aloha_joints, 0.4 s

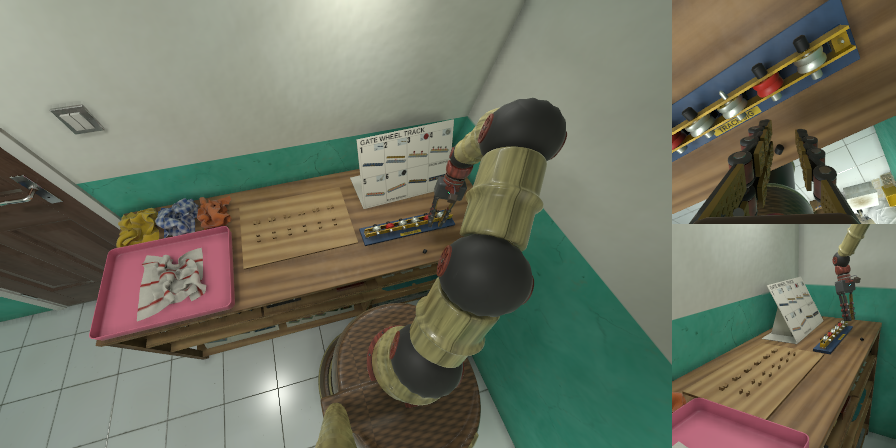R joints 37 26 34 81 -4 54 -5, 454 -332 100, -25 11 -96, -47 -88 2, 26. Torso joints 257. Base. Camera 44 170 934, 50 -13 -85, -25 -97 0
[0.639, 0.461, 0.586, 1.411, -0.068, 0.950, -0.095, 0.20, 0.257, 0.000, 0.000, 0.000]

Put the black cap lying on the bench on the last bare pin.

[0.680, 0.328, 0.673, 1.570, 0.007, 0.753, 0.035, 0.20, 0.257, 0.000, 0.000, 0.000]
